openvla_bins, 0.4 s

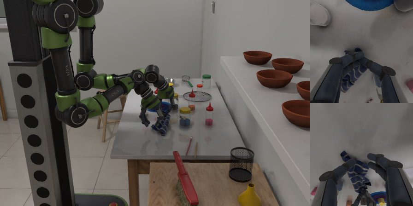R -14 98 1562, 5 88 47, -94 -11 32, 28, tips 0 -23 145, 12 22 147, -12 22 147. L 58 55 1721, 1 93 37, 98 -9 20, 0, tips 0 3 141, 12 -2 143, -12 -8 145. Base. Camera 728, -1 -93 -37

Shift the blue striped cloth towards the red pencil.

127 126 136 128 130 123 56 128 128 128 128 127 128 128 128 128 128 128 128 128 128 128 0 128 128 128 128 128 128 128 128 128 128 128 128
